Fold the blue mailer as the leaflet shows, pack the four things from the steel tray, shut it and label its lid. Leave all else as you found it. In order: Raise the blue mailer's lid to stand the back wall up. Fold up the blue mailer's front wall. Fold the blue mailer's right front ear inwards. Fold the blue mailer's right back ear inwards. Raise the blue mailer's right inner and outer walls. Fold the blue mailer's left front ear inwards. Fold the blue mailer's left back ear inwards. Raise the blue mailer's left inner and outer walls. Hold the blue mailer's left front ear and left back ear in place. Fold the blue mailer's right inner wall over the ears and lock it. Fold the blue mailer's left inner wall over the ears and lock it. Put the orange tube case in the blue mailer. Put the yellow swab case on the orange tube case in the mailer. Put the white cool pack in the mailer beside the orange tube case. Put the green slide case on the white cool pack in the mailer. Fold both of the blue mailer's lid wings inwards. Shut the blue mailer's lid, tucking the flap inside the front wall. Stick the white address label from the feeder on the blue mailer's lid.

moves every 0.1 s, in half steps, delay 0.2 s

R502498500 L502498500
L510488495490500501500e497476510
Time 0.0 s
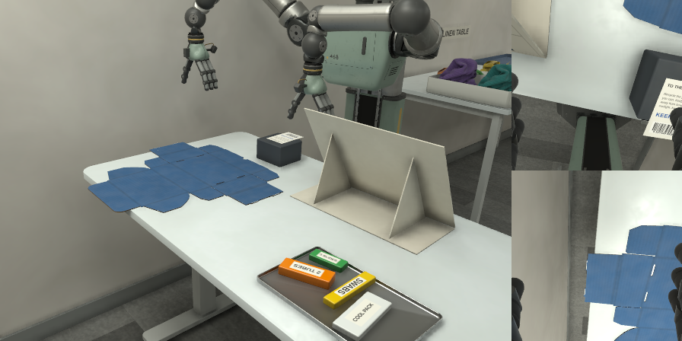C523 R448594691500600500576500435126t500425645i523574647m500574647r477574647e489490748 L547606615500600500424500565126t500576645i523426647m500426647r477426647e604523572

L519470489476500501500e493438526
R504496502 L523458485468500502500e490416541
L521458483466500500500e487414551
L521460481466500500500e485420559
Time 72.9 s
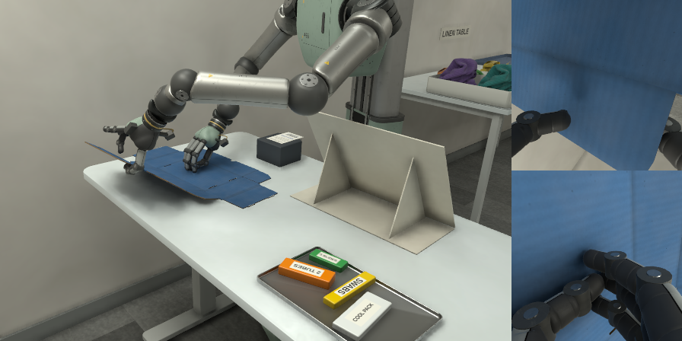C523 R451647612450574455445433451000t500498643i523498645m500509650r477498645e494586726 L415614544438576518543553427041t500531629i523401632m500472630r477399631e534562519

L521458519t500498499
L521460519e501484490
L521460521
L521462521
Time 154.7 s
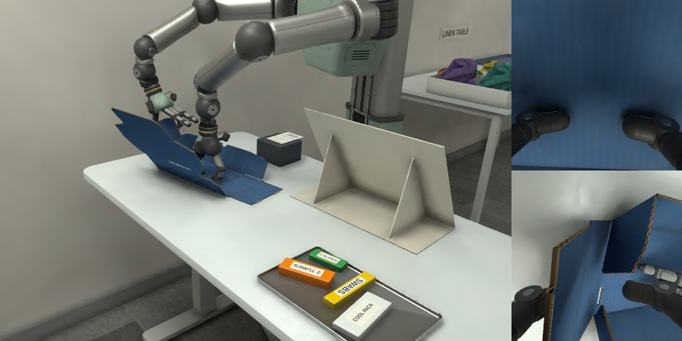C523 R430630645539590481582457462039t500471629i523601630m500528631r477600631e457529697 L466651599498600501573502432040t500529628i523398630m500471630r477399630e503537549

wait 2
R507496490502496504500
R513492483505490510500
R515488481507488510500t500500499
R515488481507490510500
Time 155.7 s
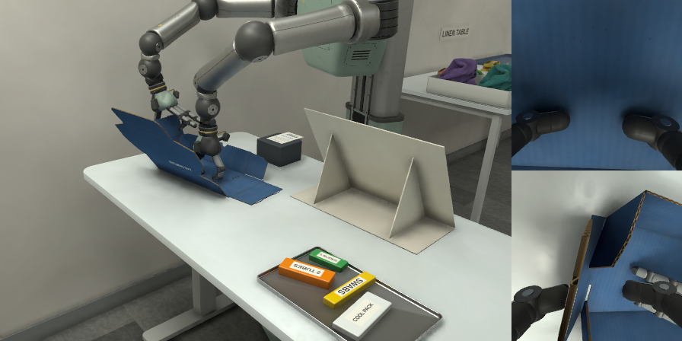C523 R433627641532594489588466468040t500471628i523602630m500528631r477600631e457525697 L466651599499600501573501432040t500529629i523398630m500471630r477399630e503537549

R521494481505492510500
R521496481503492512500
R519498483503494512500
R519498483505496512500 Lt500505503m500484507
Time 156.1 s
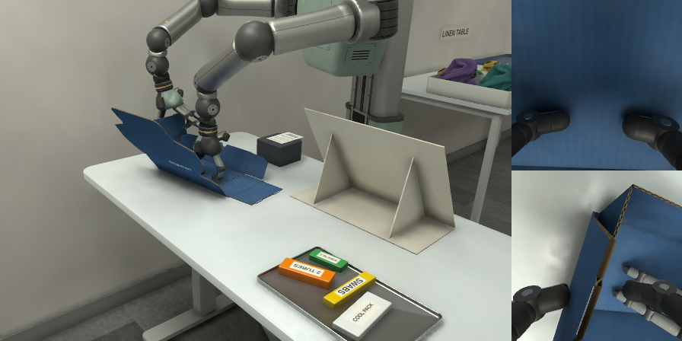C523 R437625637525597493593474473040t500470629i523602630m500528631r477600631e457523698 L466651599499600500573501432040t500529629i523398630m500471630r477399630e503537549

R521498481505496514500
R521500481505496514500t500502499
R519500483503496514500
R519500483503496514500
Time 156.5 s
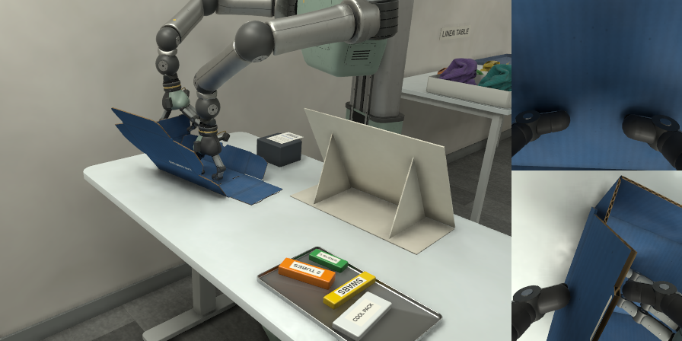C523 R441625634515599496596484476041t500470630i523602630m500528631r477600631e456522697 L466651599499600500573501432040t500529629i523398630m500471630r477399630e503537549

R511500489
R504500496
hold
R502500498500500500500
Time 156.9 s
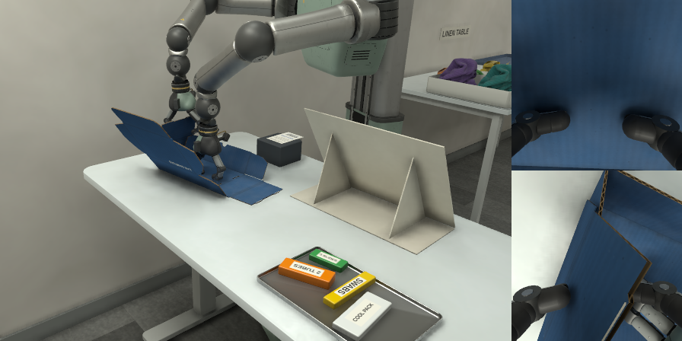C523 R445625631507600499597493478040t500470629i523602630m500528631r477601631e456521695 L466651599499600501573501432040t500529628i523398630m500471630r477399630e503537549

hold
R500500500
R490496509500500498500
R483492517498500494500
R481490521498500492500
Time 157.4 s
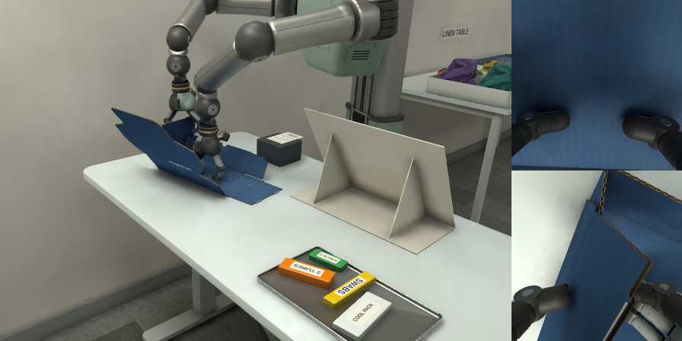C523 R444625631507600499597493478040t500470629i523602630m500528631r477601631e456521695 L466651599499600501573501432040t500530628i523398630m500471630r477399630e503537549

R481490521498500492500
R479486523500496492500
R478480529500494494500
R476476533500492494500
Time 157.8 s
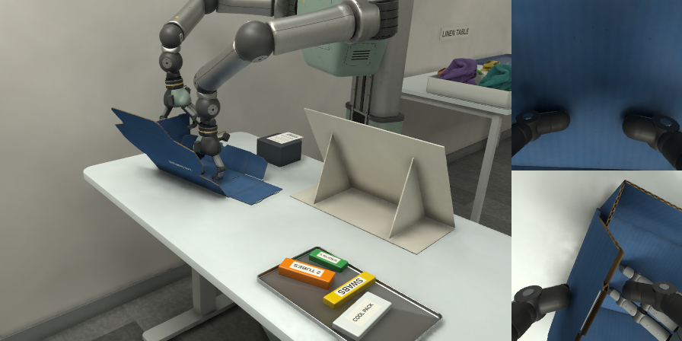C523 R440623635513599497597487478040t500471629i523602630m500528631r477601631e457520699 L466651599499600501573501432040t500530628i523398630m500471630r477399630e503537549

R478472535500488496500 Lm500485508
R491460525500482502500
R507448514500474506500
R516442507500470508500t500499500
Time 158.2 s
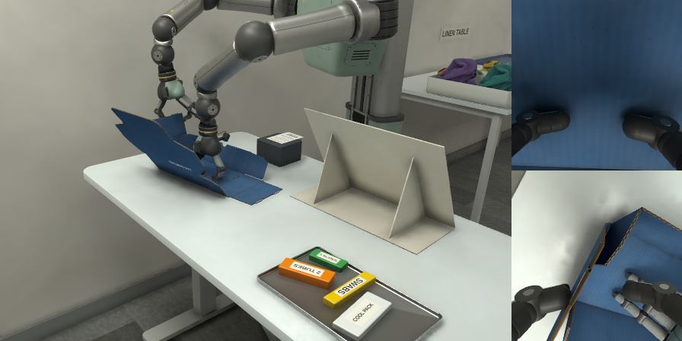C523 R435617643516599498598484486039t500471629i523602630m500528631r477601631e457517702 L466651599499600501573501432040t500530628i523398630m500472630r477399630e503537549

R518444505500472508500e510450507
R512468503502484506500
hold
hold
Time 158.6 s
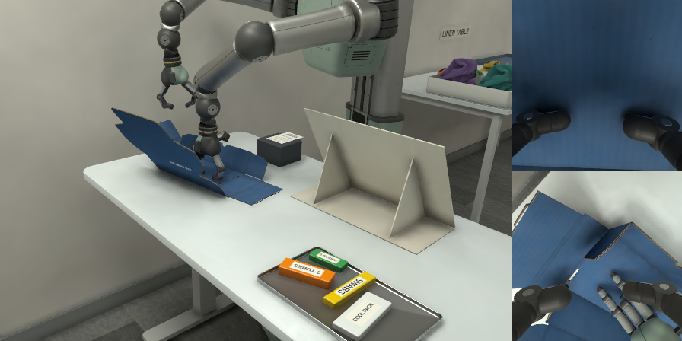C523 R438605645510599500599490506040t500471629i523602630m500528631r477601631e459508706 L466651600498600501573502432040t500530628i523398630m500472630r477399630e503537549

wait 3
Lt500504503
hold
Lm500484507
hold
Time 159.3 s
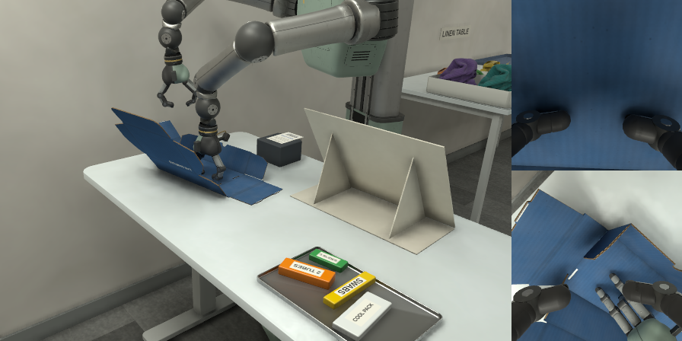C523 R438605645510600501599490507040t500470629i523602630m500528631r477601631e460507706 L466651600499600501573502432040t500530628i523398630m500472630r477399630e503538549

hold
Rt500498502i500500499m500502502r500502498
Rt500490510i500494505m500512510r500496504
Rt500474517i500484511m500528516r500485510
Rt500461515i500478513m500535514r500477514
R500500500i500481510m500530507r500479511
Ri500490504r500486507
